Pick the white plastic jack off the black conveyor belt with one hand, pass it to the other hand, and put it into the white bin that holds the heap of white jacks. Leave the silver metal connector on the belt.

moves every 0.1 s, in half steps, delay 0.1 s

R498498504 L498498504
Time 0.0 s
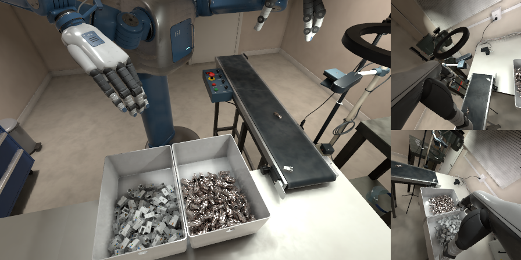C545 R445583376499600500583500445136t521485675i530648677m506649678r482650673l460647646e326519450 L571555425500600501417499555136t521515675i530352677m506351678r482350673l460353646e593550527

Ri499500500m500497500
Ri497500500m500473498r500485502l500497502
Ri494500500m501437479r501441491l502469509
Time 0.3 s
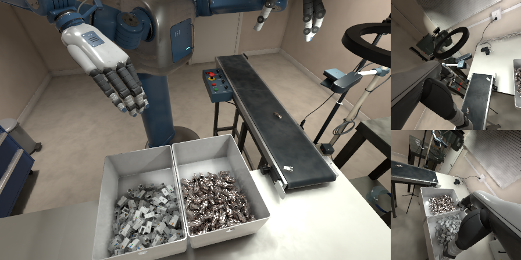C545 R444583376499600500583500445136t521485675i529648677m506647678r482649673l460647646e326520450 L570555425500600501417499555136t521515675i530352677m506351678r482350673l460353646e593550527

Ri493500499m502423446r502416458l509424494
Rm503444439r503429424l511413455
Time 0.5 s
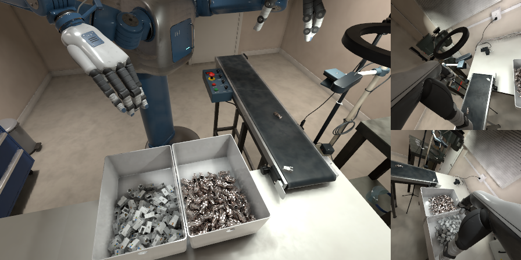C545 R444583376499600500583501445119t521485675i525648677m506601667r483609671l461627653e326519450 L570555425500600501417499555136t521515675i530352677m506351678r482350673l460353646e593550527

Rm502476456r501467433l506445432
Rm501495483r501494464l502484451
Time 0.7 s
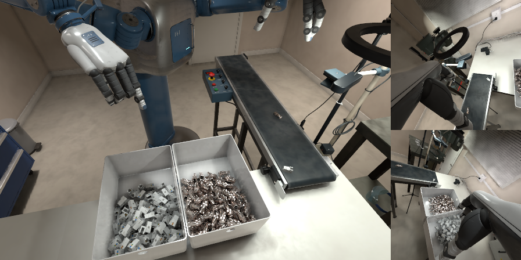C545 R444583376499600500583501444098t521484675i522644678m508564621r485558614l469558623e326519450 L571555425500600501417499555136t521515675i530352677m506351678r482350673l460353646e593550527

Rm500498491l501501481
Rm500500493r501500498l501502495
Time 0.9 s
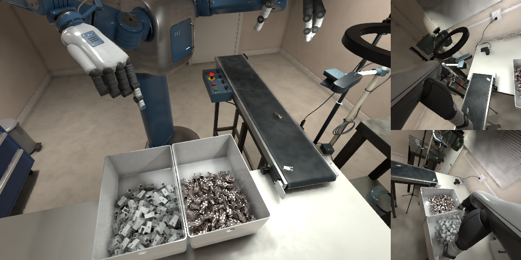C545 R444583376499600500583500445097t521484675i522643678m509562612r485557595l469554590e326519450 L571555425500600501417499555136t521515675i530352677m506351678r482350673l460353646e593550527

Rl500502495 Li499500500m500502500
Rl500501496 Li497500500m500527498r500515502l500503502
